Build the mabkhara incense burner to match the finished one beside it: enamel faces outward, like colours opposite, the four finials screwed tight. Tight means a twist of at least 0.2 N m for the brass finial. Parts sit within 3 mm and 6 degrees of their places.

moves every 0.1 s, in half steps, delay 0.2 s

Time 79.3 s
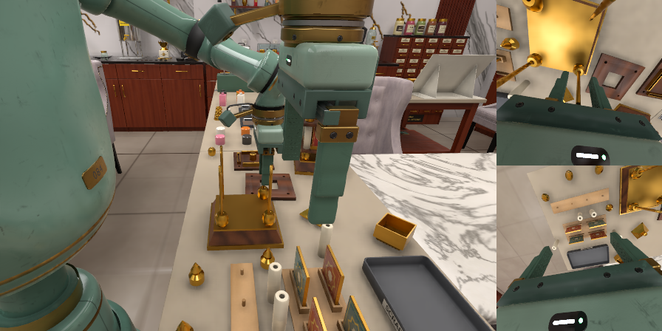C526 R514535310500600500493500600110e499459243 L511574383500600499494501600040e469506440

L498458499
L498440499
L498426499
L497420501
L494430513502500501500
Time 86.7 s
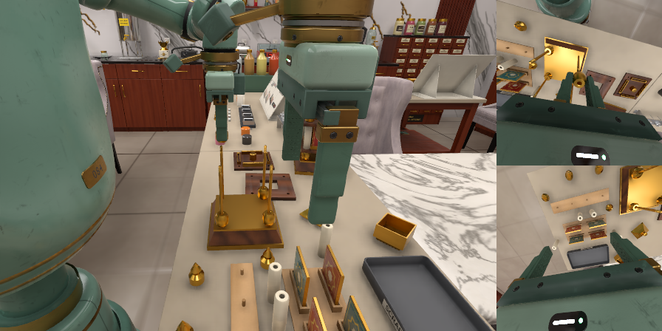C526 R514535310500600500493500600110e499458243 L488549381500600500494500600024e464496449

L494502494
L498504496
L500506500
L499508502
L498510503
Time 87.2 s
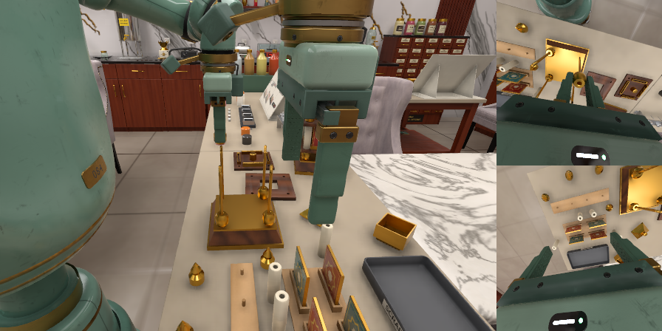C526 R514535310500600500493500600110e499458243 L487550380500600500494500600024e464497449

L497510501
L498508499
L498510499
L498510499
L498510499
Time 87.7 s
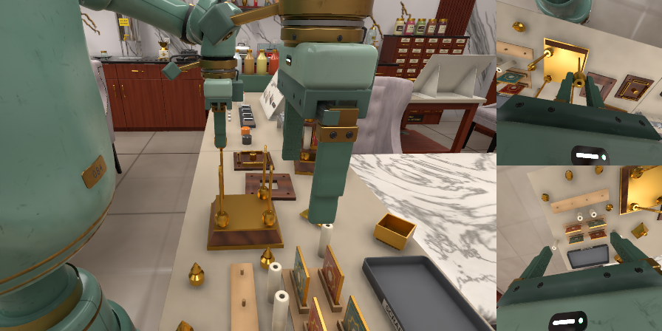C526 R514535310500600500493500600110e499458243 L487553381500600500494500600024e463498449

L498510499
L498508499
L498508499
L498510499
L498512499
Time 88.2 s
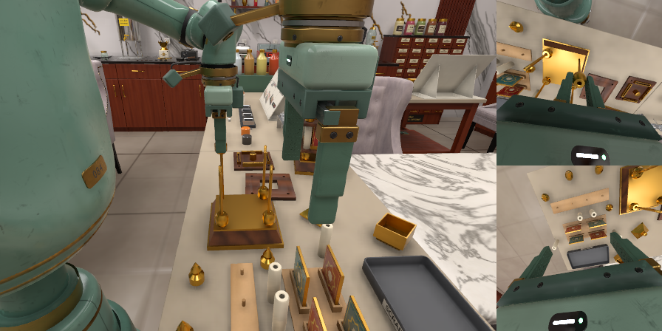C526 R514535310500600500493500600110e499458243 L487556381500600500494500600024e463500449

L498510499
L498510499
L498510499
L498510499
L497510498
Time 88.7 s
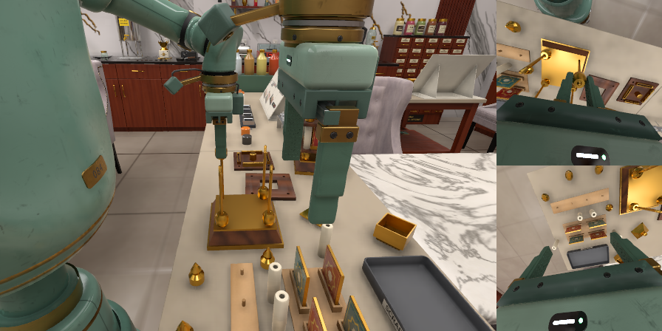C526 R514535310500600500493500600110e499458243 L487559381500600500494500600024e462502448

L497510498
L497510498
L495510497
L495510497
L494512498
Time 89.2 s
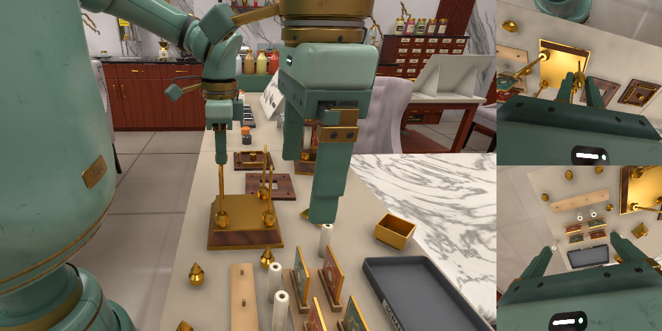C526 R514535310500600500493500600110e499458243 L487562381500600500494500600024e461503448

L494512498
L494510498
L494510498
L494510498
L494510498
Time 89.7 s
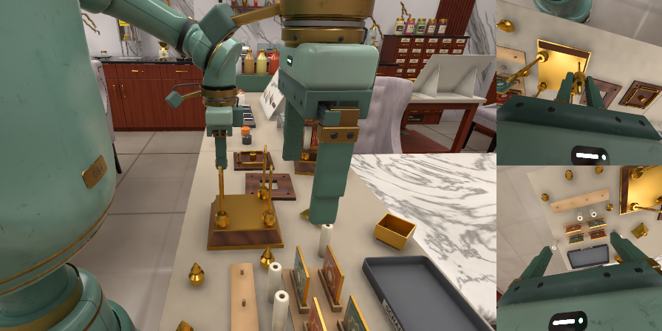C526 R515535310500600500493500600110e499458243 L487565381501600500494500600024e461505448

L494512498
L494512498
L494510498
L494510498
L492512497
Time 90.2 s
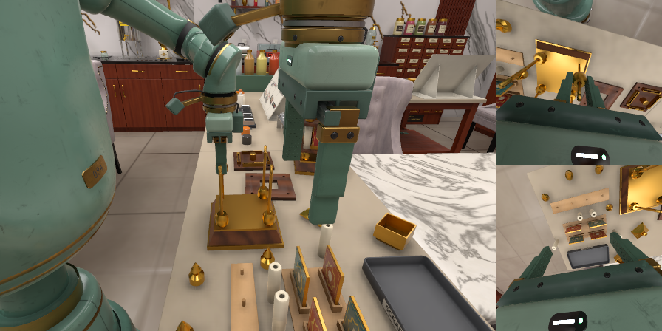C526 R515535310500600500493500600110e499458243 L487568381501600500494500600024e460507447

L493512496
L498496499500500500500
L496492499
hold
hold
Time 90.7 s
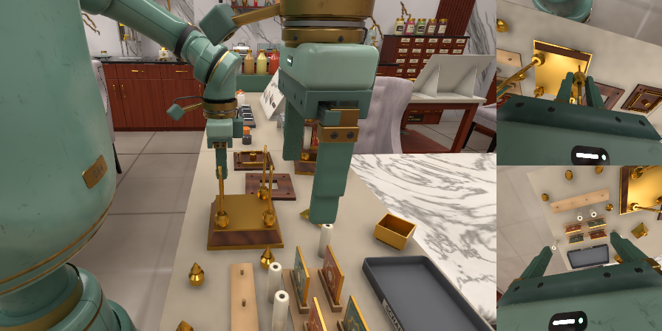C526 R515535310500600500493500600110e499458243 L487570381501600500493500600024e460507447

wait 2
L495498497
L495502497499500502500
L498506496
L498510496
L498512496
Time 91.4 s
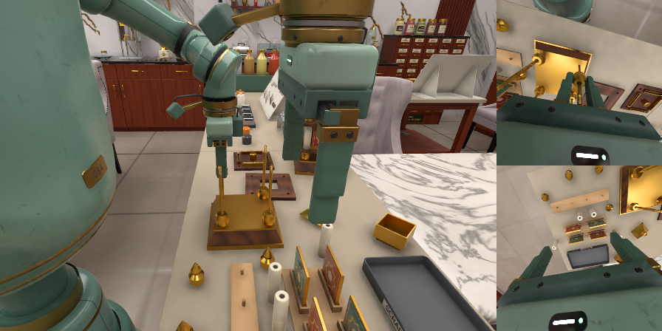C526 R514535310500600500493500600110e499458243 L487570381500600500493500600024e460508447

L498512496
L498512496
L498512496
L498508496
hold
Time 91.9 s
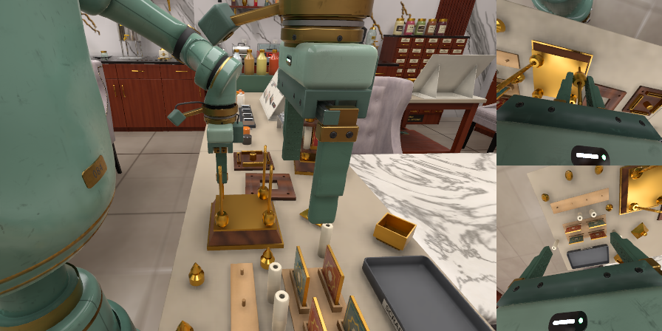C526 R514535310500600500493500600110e499458243 L487574380500600500493500600024e459509446

hold
L498498499500500500500
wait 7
L498500499500500500516
hold
hold
hold
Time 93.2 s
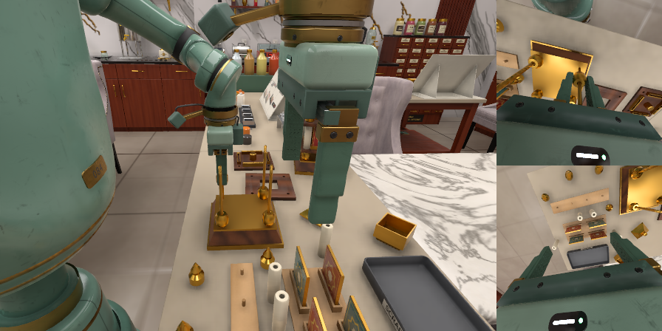C526 R514535310500600500493500600110e499458243 L487574380500600500493500600040e459510446

hold
hold
L500488500
L498474499
L498460499
L498448499
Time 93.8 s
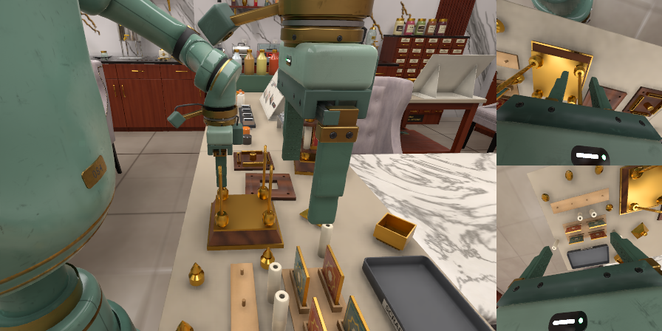C526 R514535310500600500493500600110e499458243 L487572380500600500493500600040e460508447

L500432500
L502420501
L505426508
L507442522
L514470545499500502500
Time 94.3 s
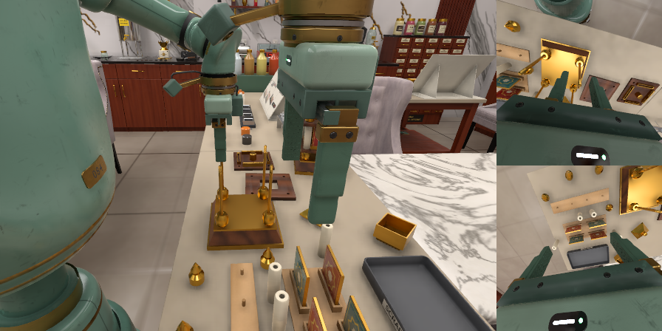C526 R514535310500600500493500600110e499458243 L487555381501600500493500600040e463498449

L519494565
L520506575
L521508581
L524510580
L525514579
